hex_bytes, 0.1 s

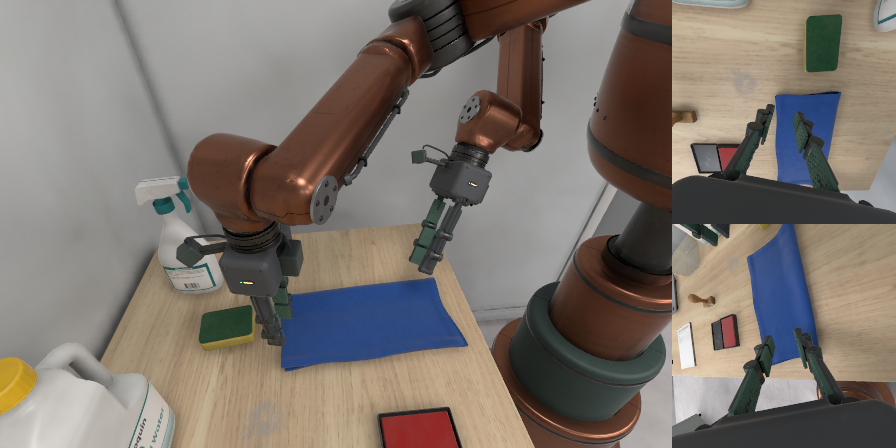R 139 453 457, -40 81 -42, -16 39 91, 36. L -111 438 316, -1 100 5, 14 -5 99, 36. Camera 1459, -3 62 78, 100 5 0

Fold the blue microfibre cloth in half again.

8719187BE810813844BC98028067EC7DF80C8C4BDD
